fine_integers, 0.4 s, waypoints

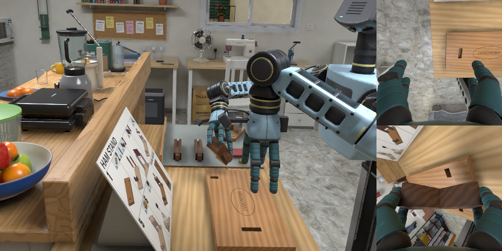R 450 -59 119, -2 68 -73, -35 -69 -64, 112, tips 19 -70 127, 19 75 125, -19 72 127, -19 -69 129. L 411 369 244, 0 0 -100, 0 -100 0, 112, tips 19 66 131, 19 -66 131, -19 -66 131, -19 66 131. Base. Camera 563 1056 573, 0 -95 -32, -100 -1 3
44993,-5938,11944,-23602,4152,1946,11170,1867,-7029,12726,1857,7456,12459,-1857,7229,12704,-1857,-6851,12874,41121,36868,24441,31415,3,-36,11170,1859,6609,13105,1857,-6612,13102,-1857,-6611,13102,-1857,6611,13102,0,0,0

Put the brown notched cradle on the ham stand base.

42607,6119,12422,-22838,-5609,-2129,11170,1766,-5717,13233,1957,5459,13158,-1757,2833,13502,-1657,-2842,13481,41116,36885,24434,31413,4,-35,11170,1859,6609,13105,1857,-6612,13102,-1857,-6611,13102,-1857,6611,13102,2,-4,0
